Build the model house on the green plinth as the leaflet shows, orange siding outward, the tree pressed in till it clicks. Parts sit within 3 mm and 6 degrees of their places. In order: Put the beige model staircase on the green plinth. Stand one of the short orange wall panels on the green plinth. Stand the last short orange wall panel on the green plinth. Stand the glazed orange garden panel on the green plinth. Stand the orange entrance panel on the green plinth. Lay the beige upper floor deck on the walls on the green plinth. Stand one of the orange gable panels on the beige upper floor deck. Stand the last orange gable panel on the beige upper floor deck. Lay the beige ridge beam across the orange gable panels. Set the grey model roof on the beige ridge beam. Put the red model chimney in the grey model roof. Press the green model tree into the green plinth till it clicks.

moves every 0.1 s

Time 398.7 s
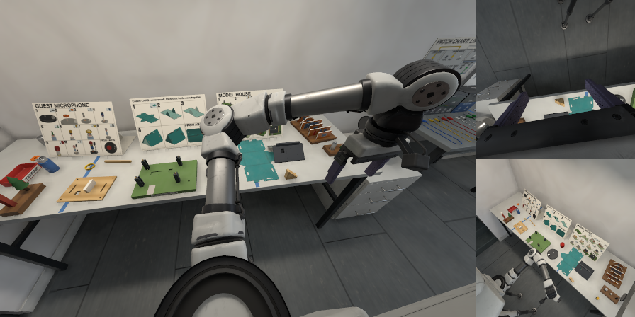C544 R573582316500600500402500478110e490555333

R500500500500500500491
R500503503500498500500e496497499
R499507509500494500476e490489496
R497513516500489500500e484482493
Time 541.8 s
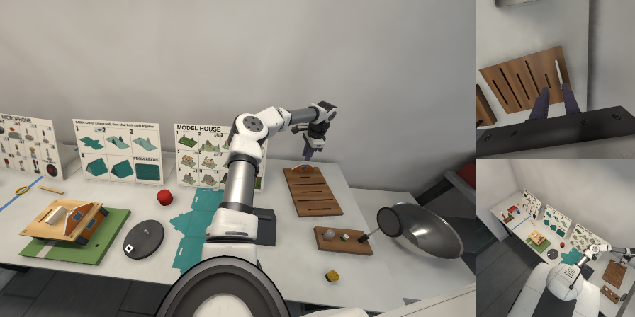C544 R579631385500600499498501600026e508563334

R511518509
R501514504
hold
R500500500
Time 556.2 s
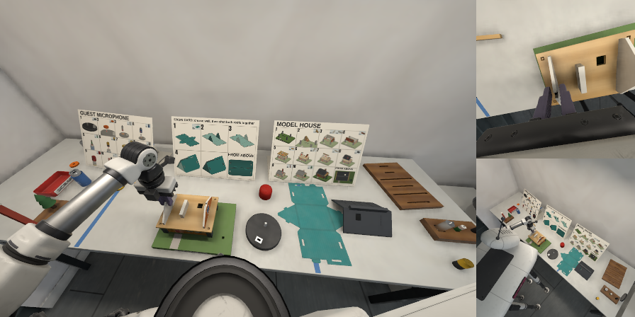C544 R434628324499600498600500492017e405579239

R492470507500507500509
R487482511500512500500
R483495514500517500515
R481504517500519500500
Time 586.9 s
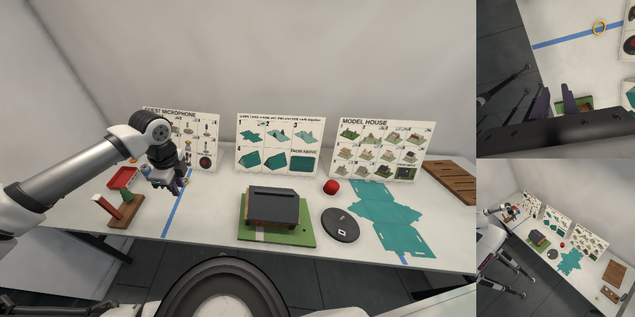C544 R451606322500600500512500599023e408555243

R479499500500513500500
R474499499500516500514
R471498499500519500500
R469498499500519500506
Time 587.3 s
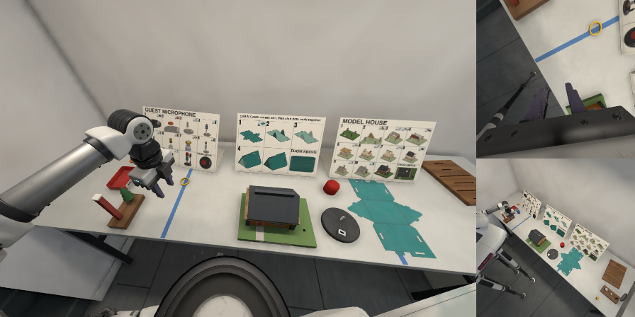C544 R440605322500600500535500594044e408559239

R469498500500520500500
R469498500500520500500e500504490
R469498500500520501500e501500492
R469498499500519501500e501500492
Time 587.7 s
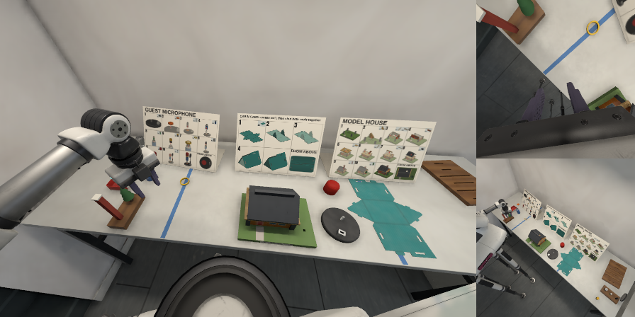C544 R427605322500600500559501581044e407561235

R469498499500520500500e502495491
R469498500500520500505e503491492
R469497500500520500500
R470498500500520500500
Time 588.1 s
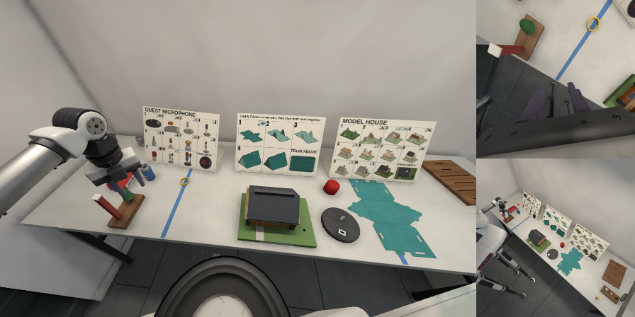C544 R415604321500600499579500561049e408559233

R469498499501520500500
R469498499501519501497
R469497499500519501500e502491498
R470498500500520500500e502488502
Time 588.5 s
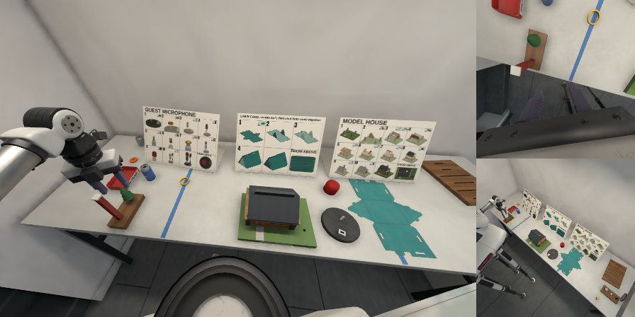C544 R402603321500600500593500538049e408561232

R469498500500520500500
R469498500500520500500
R469498500500520501500
R469498499500520501500
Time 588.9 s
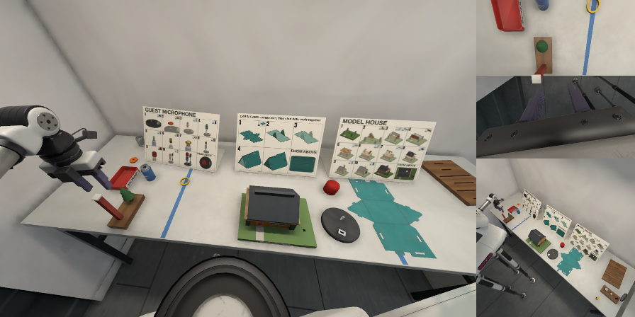C544 R390602321500600500599500510046e408560234

R472500499500518501500
R476502499500516500500
R484510500500510500500
R492517500
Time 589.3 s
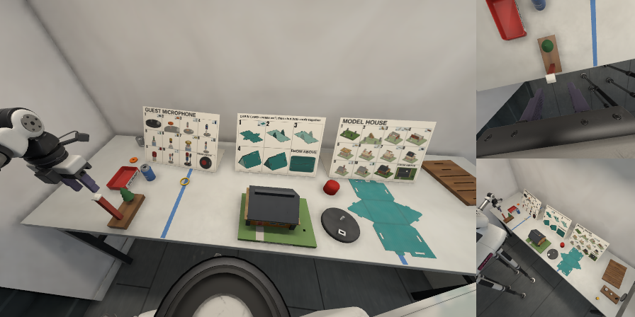C544 R381605320501600500600499492046e407562236

R498514500
R500506500
hold
hold
hold
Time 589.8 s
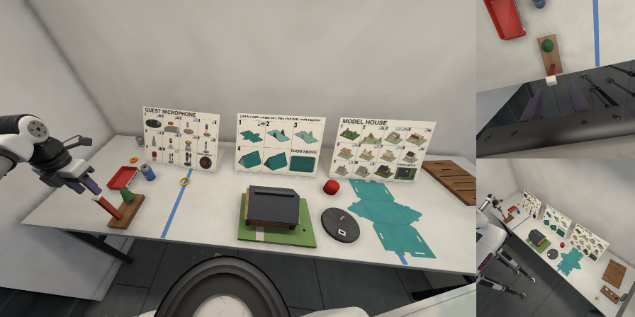C544 R381607321500600500600500492046e407564235

R497508502500501500500
R494516504500501500493
R494522505
R496522504500500500491
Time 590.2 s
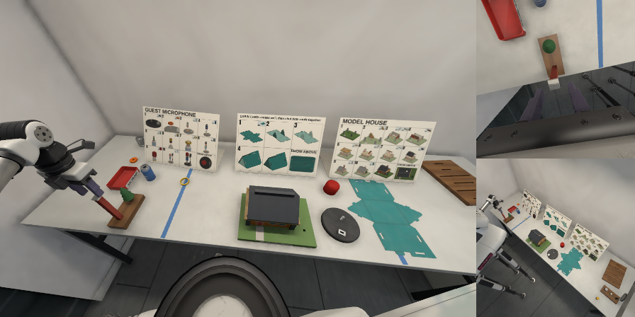C544 R380611322500600500600500491046e406566237

R498521501
R500518500
R500511500
hold
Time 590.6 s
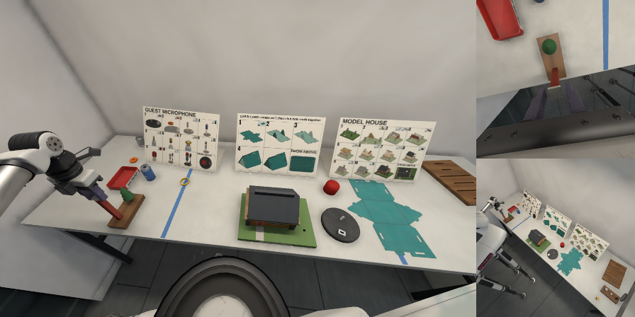C544 R379620322500600500600500491037e406570236

hold
R500500500500500500463
hold
hold
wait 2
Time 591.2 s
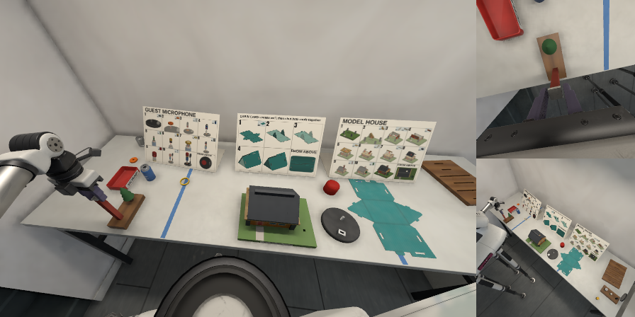C544 R379620322500600500600500491023e406570236

hold
hold
hold
R500493500
R500486500
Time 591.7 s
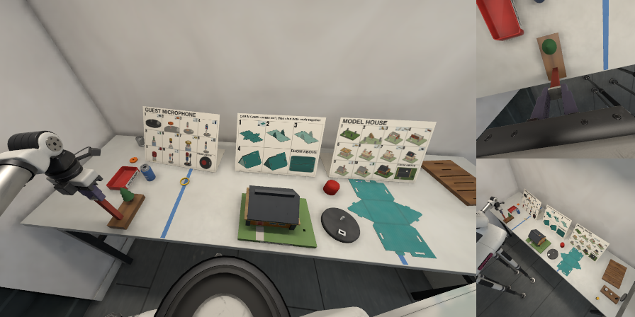C544 R379618322500600500600500491022e406569236

R500480500
R500479500
R500480500
R500484500
